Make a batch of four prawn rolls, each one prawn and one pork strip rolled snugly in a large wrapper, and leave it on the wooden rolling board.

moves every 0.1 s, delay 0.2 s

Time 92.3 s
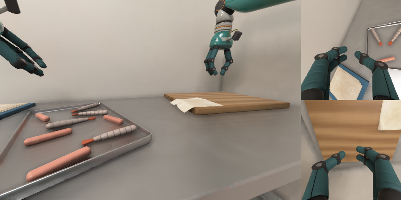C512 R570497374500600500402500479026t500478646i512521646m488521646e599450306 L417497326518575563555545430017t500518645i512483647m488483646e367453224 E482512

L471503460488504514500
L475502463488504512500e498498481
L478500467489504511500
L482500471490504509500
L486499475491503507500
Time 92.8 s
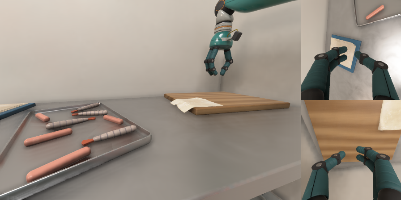C512 R570497374500600500402500479026t500478646i512521646m488521646e598450306 L400500303500590543537540416017t500518645i512483647m488483646e366451211 E482512

L489499479493503505500
L492499484494502504500
L495499490496501503500
L498500495
L499500499
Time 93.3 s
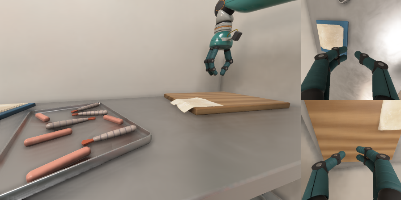C512 R570497374500600500402500479026t500478646i512521646m488521646e598450306 L393500291491595530528532409017t500518645i512483647m488483646e366449206 E482512

hold
hold
hold
Rt500495502i500505502m500505502
Rt500479505i500521505m500521505
Rt500463503i500534503m500534503
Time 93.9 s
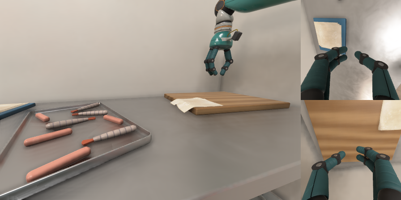C512 R570497374500600500402500479027t500477646i512521647m488521647e598450306 L393500290491595530528531409017t500518645i512483647m488483646e366449205 E482512

Rt500458499i500544499m500544499
Rt500466495i500532496m500532496
Rt500480496i500522496m500522496
Rt500490497i500510497m500510497
hold
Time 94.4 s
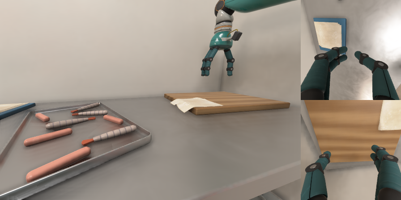C512 R570497374500600500402500479113t500434648i512564649m488564649e598450306 L393500290491595530528531409017t500518645i512483647m488483646e366449205 E482512

R500500499t500502499i500499499m500499499
R493500494501502500500t500511500i500490500m500490500
R484499488501504500500t500513500i500488500m500488500
R473499480500506500500t500512500i500489500m500489500
R464500473500508500500t500508500i500489500m500489500
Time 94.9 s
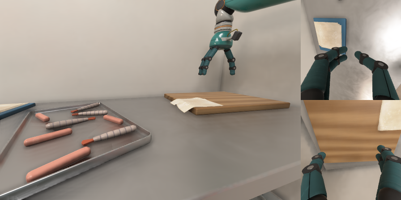C512 R569497373500600500402500480124t500429646i512570647m488570647e599450305 L393500290491595530528531409017t500518645i512483647m488483646e366449205 E482512

R460501470500509500500t500506500i500489500m500489500e501494498
R460501471499510500500t500505500i500489500m500489500 Le499502501
R460502472499510501500t500505500i500489500m500489500
R460505472500510501500t500506500i500489496m500489496
R460505471500510500500t500508499i500489491m500489491
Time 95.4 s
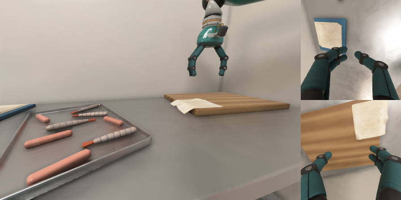C512 R548499357501600500400501497089t500444646i512551647m488551647e600449305 L393501290491595530528531409017t500518645i512483647m488483646e365451205 E482512

R460505471499510500500t500509500i500488486m500488486e486497507
R460504471499510501500t500509496i500489487m500489487 Le500500500
R462503471500510501500t500509493i500489492m500489492
R462502471500510501500t500509490i500489497m500489497
R462504471499510500500t500512487i500491499m500491499
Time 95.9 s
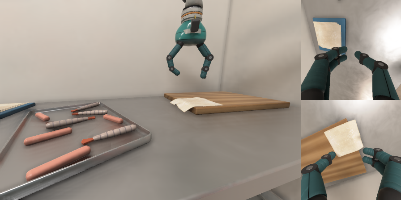C512 R528500343501600500401501515062t500454645i512533634m488533634e593446308 L393500290491595530528531409017t500518645i512483647m488483646e365450206 E482512

R461503472500510500500t500510490 L500500500
R462506473500511500500t500508494i500495500m500495500
R462507472499511501500t500506498
R462507471499511501500t500505500
R462506470500512501500t500506500e465496506
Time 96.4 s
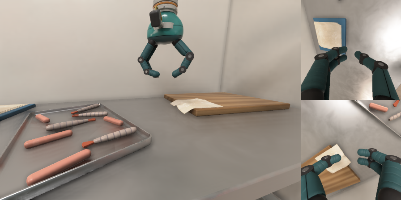C512 R504503326501600501407500536033t500471629i512521631m488521631e576446315 L393501290491595530528531409017t500518645i512483647m488483646e366451205 E482512

R461505470500512500500i500499499m500499499
R461506471500513500500t500502500
R459507472500513501500t500501499i500498499m500498499e457498501
R461509472500512501500t500504498i500496499m500496499
R463511472500512501500t500501500i500499500m500499500
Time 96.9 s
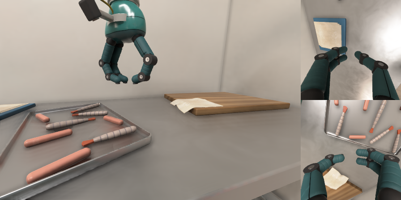C512 R485506311501600500416500554025t500477629i512519630m488519630e559444317 L393500290491595530528531409017t500518645i512483647m488483646e365450206 E482512

R463515473500510500500t500502501i500501501m500501501e458502494
R463517474500507500500 Le500500500
R471518480500504501500
R480517488500502501500i500501500m500501500
R491514495
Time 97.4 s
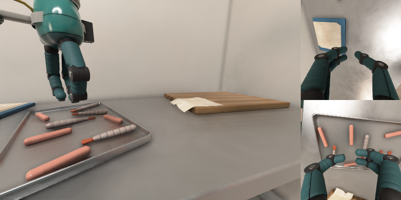C512 R464513296501600500428500570021t500480629i512518631m488518631e535444315 L393500290491595530528531409017t500518645i512483647m488483646e365450206 E482512

R497504499
hold
hold
hold
hold
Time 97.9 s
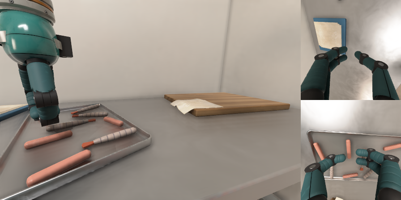C512 R458519292500600500430500571022t500480630i512519631m488519631e529448313 L393501290491595530528531409017t500518645i512483647m488483646e366451205 E482512

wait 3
R501505500
R502510499
R502512499
R501511499
R500510499500500501500
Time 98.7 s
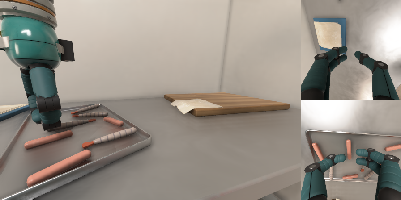C512 R459522292500600500430500571022t500480630i512519631m488519631e529450314 L393501290491595530528531409017t500518645i512483647m488483646e366451205 E482512

R500509499
R501506500
hold
hold
hold
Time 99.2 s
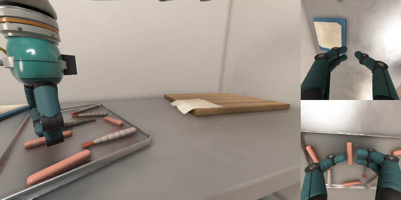C512 R459526292499600500430499571022t500480630i512519631m488519631e529452314 L393501290491595530528531409017t500518645i512483647m488483646e366451205 E482512

R500501500
R500502500
hold
hold
R501502500
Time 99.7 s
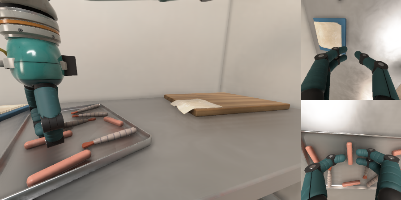C512 R459527292499600501430499571022t500480630i512519631m488519630e529452314 L393501290491595530528531409017t500518645i512483647m488483646e366451205 E482512

R501503500
hold
hold
R500501500
R500500500
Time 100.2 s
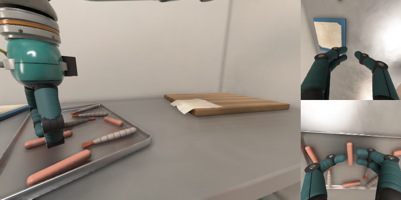C512 R459527292499600501430499571022t500480630i512519631m488519630e529452314 L393501290491595530528531409017t500518645i512483647m488483646e366451205 E482512

hold
hold
Rt500505500i500495500m500495500
hold
Rt500505500i500495500
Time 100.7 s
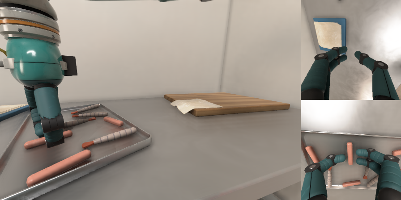C512 R459527292499600501430499571022t500480630i512519631m488519630e529452314 L393501290491595530528531409017t500518645i512483647m488483646e366451205 E482512

Rt500503500i500495500m500495500
Rt500503500i500495500
Rt500503500i500495500m500496501
Rt500499500i500499500m500496501
Rt500500499i500499499m500500499
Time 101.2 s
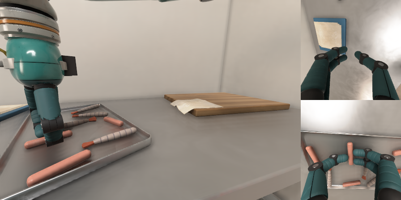C512 R459527292499600501430499571009t500486630i512512631m488512630e529452314 L393501290491595530528531409017t500518645i512483647m488483646e366451205 E482512

Rt500502497i500498498m500499498
hold
Rt500504499i500497499m500498500
Rm500498500
hold
